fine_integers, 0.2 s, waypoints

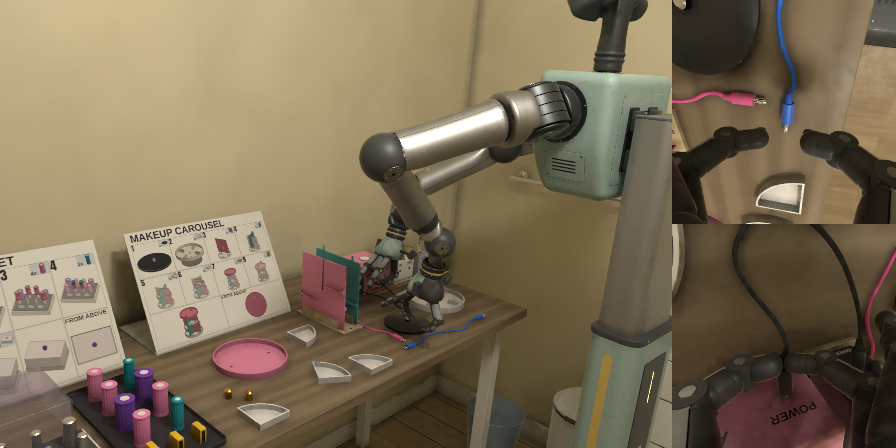R 561 160 834, -3 34 -94, -6 94 34, 1, tips 0 -10 129, 23 78 145, 0 8 131, -23 78 145. L 291 296 842, 16 4 -99, -99 -2 -17, 23, tips 0 21 129, 23 -103 129, 0 -19 130, -23 -103 129. Base. Camera -628 1398 1492, 72 -64 -27, -65 -76 6
56123,16028,83389,1063,-30787,-5368,59,0,-1039,12901,2303,7849,14512,0,790,13075,-2303,7849,14512,29073,29602,84237,-21444,20919,-1375,2263,0,2129,12879,2303,-10267,12915,0,-1904,13027,-2303,-10259,12922,0,0,0

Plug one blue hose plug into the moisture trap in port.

56765,16131,83441,1225,-30816,-5437,0,0,-88,12285,2303,7842,14518,0,-805,11969,-2303,7841,14518,29083,29609,84228,-21445,20922,-1377,2236,0,2199,12903,2303,-10220,12873,0,-1879,13014,-2303,-10303,12914,0,-5,0
